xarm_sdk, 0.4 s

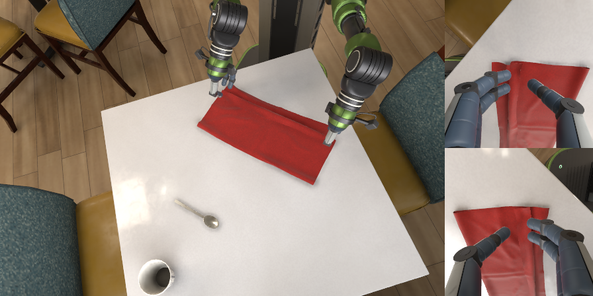R 447 6 63, 2 0 -100, -100 5 -2, 25, tips 0 -21 145, 12 20 146, -12 20 147. L 449 360 62, 2 0 -100, 100 -4 2, 25, tips 0 22 146, 12 -20 146, -12 -20 147. Camera 886 342 879, -29 -27 -92, -48 87 -10
right.set_servo_cartesian([446.6, 6.2, 63.1, -179.1, -0.1, -92.7])
right.set_gripper_position(166)
right.move_thumb(0.0, -21.5, 145.4)
right.move_index(11.5, 20.3, 146.3)
right.move_middle(-11.5, 20.3, 146.6)
left.set_servo_cartesian([449.0, 359.7, 62.0, 179.1, 0.0, 87.5])
left.set_gripper_position(165)
left.move_thumb(0.0, 21.6, 145.6)
left.move_index(11.5, -20.0, 146.4)
left.move_middle(-11.5, -20.1, 146.8)

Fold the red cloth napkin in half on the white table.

right.set_servo_cartesian([446.6, 5.1, 64.2, -179.8, -0.3, -92.7])
right.set_gripper_position(165)
right.move_index(11.5, 20.2, 146.3)
right.move_middle(-11.5, 20.0, 146.5)
left.set_servo_cartesian([448.9, 358.6, 63.5, 179.9, 0.0, 87.5])
left.set_gripper_position(167)
left.move_thumb(0.0, 22.4, 145.2)
left.move_index(11.5, -19.9, 146.5)
left.move_middle(-11.5, -20.0, 146.8)
